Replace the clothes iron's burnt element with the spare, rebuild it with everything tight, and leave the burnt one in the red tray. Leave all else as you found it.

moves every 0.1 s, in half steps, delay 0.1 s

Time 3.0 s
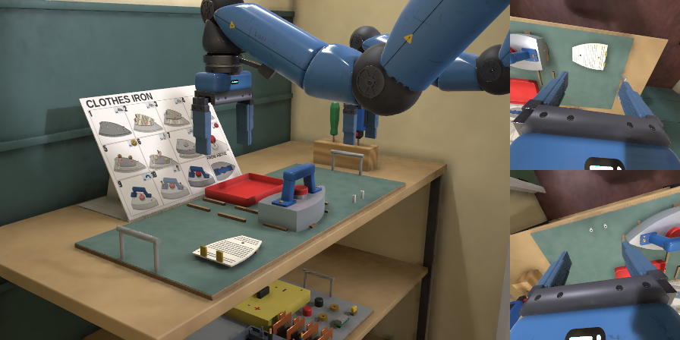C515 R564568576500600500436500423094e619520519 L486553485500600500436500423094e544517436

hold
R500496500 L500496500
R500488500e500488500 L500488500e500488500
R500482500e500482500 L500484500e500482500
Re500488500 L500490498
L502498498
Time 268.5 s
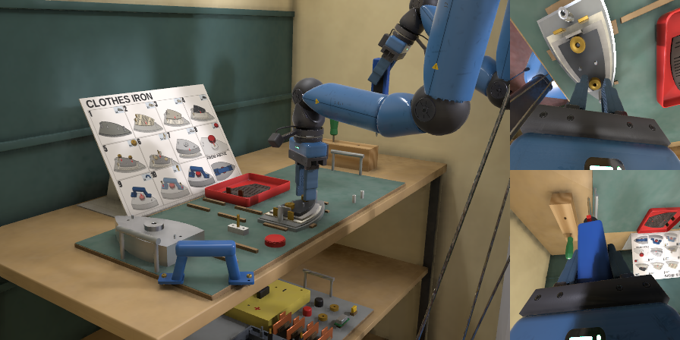C515 R583537633455586522456500410046e648535569 L529595548500600500444500583028e580534486

L500500498500388500500
L500500500500388500500
L500498500500390500500
L502498500500390500500
L502498500500388500500
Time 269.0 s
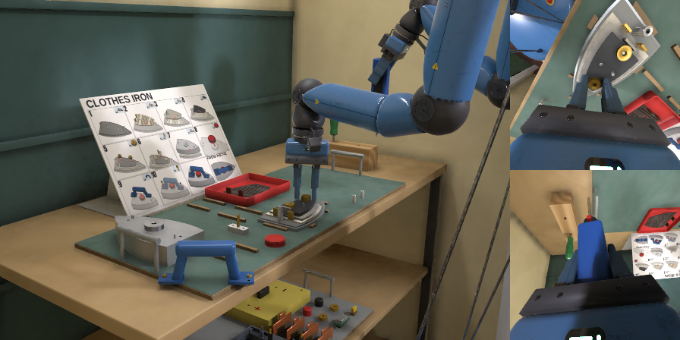C515 R583537633455586522456500410046e648535569 L529595548500600500400500491028e580534486

L500500498500388500500
L500500498500390500500
L500500500502390500500
L500498500502390500500
L500498500500390500500
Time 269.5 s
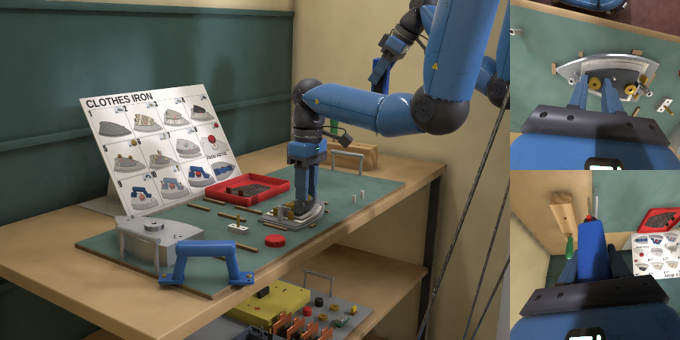C515 R583537633455586522456500410046e647535569 L529595548500600500459500409028e580534486

L500500500500388500500
L500500500500388500500
L500498500500390500500
L500498500502390500500
L500500500502388500500
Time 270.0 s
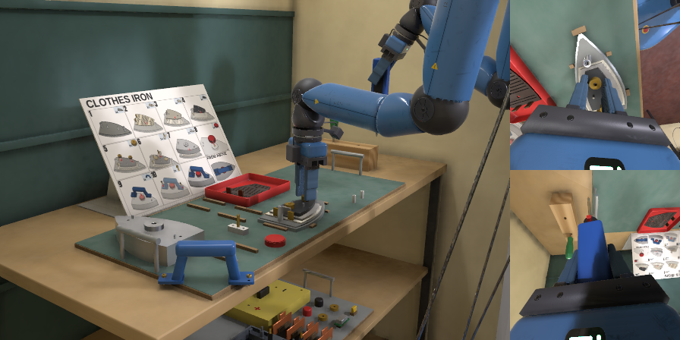C515 R583537633455586522456500410046e648535569 L529595548500600500560500420028e580534486

L500500498500388500500
L500498498500390500500
L500498500500390500472
L502500500500390500500
L502500500500396500500
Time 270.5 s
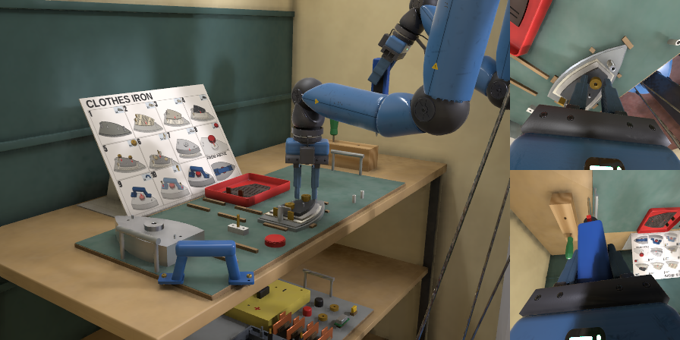C515 R583537633455586522456500410046e648535569 L529595548500600500599500513027e580534486

L498498498500436500500
L498498498500478500500
hold
hold
hold
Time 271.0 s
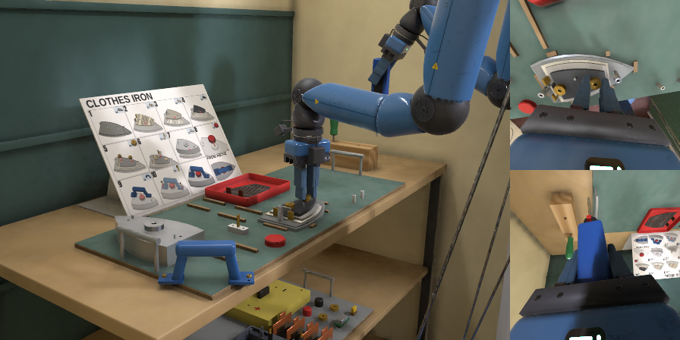C515 R583537633455586522456500410046e648535569 L529595548500600500586500550021e580534486

hold
L498498500500548500500
L498500498500596500500
L498500498500612500500
L500500498500612500500
L498500498500612500500
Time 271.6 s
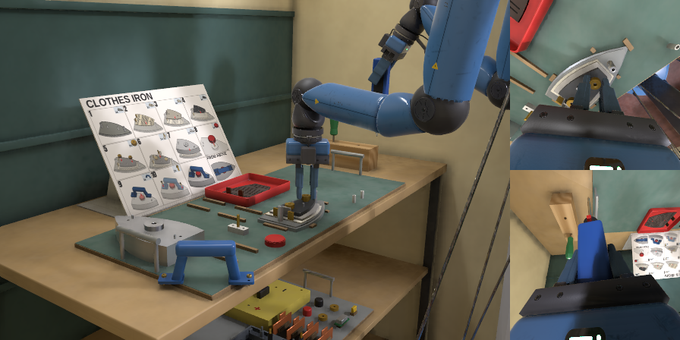C515 R583537633455586522456500410046e648534569 L529595548500600500599500486021e580534486

L498500498500614500500
L498500498500612500500
L498500498500612500500
L498500498500612500500
L500500498500612500500
